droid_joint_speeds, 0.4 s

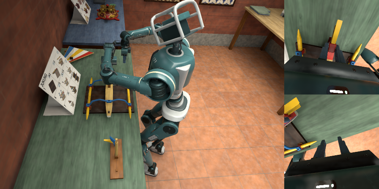R joints 80 54 -82 111 -96 92 -142, 428 -231 139, 0 -1 -100, 31 -95 1, 40. L joints 79 -3 -83 65 -104 90 3, 490 -82 112, 2 -3 -100, -90 -44 0, 21. Torso joints 398. Base. Camera -71 985 1062, 18 -69 -70, -94 -34 9

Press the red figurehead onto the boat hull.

[-0.05, 0.10, 0.04, 0.48, -0.21, -0.19, 0.27, 0.69, 0.00, 0.00, 0.00, 0.00, 0.00, 0.00, 0.00, 1.00, 0.000, 0.000, 0.000, 0.000]
